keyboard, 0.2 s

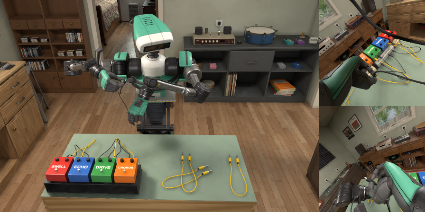R -178 558 1093, 92 38 -4, -4 0 -100, 0, tips 19 35 106, 20 55 108, 7 45 62, -10 43 56, -22 41 51. L -156 757 1079, -17 97 15, 47 -6 88, 0, tips 15 -37 124, 16 -57 125, 7 -45 64, -10 -43 57, -22 -41 51. Base. Camera 992, -2 53 85, 100 3 0

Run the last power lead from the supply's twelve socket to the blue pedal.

R> d1 f14 w1 j1 L> d29 r23 w2 k6 e8 l8 thumb 1 -1 0 index 1 1 0 ring 0 0 -1
